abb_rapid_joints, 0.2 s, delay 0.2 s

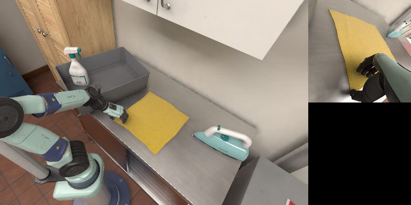R joints -22 -14 49 137 -38 45 97, 197 253 18, 3 1 -100, 100 0 3, 45, tips 15 17 124, 21 76 126, 4 77 125, -13 77 122, -28 79 110. Camera 290 -301 807, 12 64 -76, 99 -9 8
MoveAbsJ [-22.1,-13.5,49.2,136.6,-38.4,45.3,97.5], vmax, fine, tool0;
g_MoveTo 44.6;
Set_thumb [14.9,16.9,124.3];
Set_index [21.0,76.3,125.7];
Set_middle [3.7,76.5,125.1];
Set_ring [-12.6,76.9,121.9];
Set_little [-27.7,79.0,109.5];

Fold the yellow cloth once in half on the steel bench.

MoveAbsJ [-21.4,-12.7,49.7,136.8,-39.5,44.8,98.4], vmax, fine, tool0;
g_MoveTo 32.9;
Set_thumb [15.4,23.0,124.3];
Set_index [21.0,70.3,124.7];
Set_middle [3.7,71.5,125.0];
Set_ring [-12.6,70.8,121.9];
Set_little [-27.7,75.0,109.5];
